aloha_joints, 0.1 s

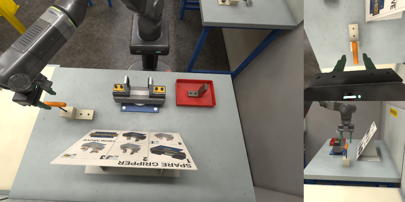R joints 29 53 43 0 84 -118, 610 -386 189, 0 0 -100, 100 -3 0, 52. Torso joints 486. Camera 830 9 719, -39 1 -92, -1 100 2
[0.514, 0.931, 0.749, 0.001, 1.462, -2.059, 0.48, 0.486]

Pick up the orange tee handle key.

[0.512, 0.964, 0.793, 0.001, 1.387, -2.056, 0.38, 0.486]
